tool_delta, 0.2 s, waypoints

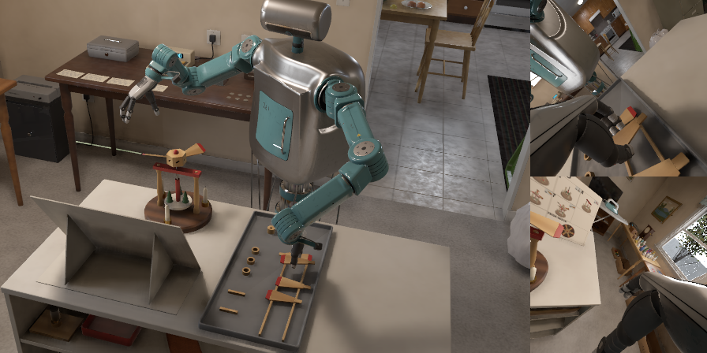R -381 927 1863, 0 100 0, -83 0 -56, 96, tips 15 -12 123, 21 106 124, 4 106 125. L 149 1095 1324, 1 100 0, -23 0 -97, 27, tips 16 -25 124, 21 -66 125, 4 -68 126. Base. Camera 1157, 3 53 85, 100 -6 0

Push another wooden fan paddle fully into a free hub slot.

L472494490497503486485t500490498i500506499m500505499 B500500500
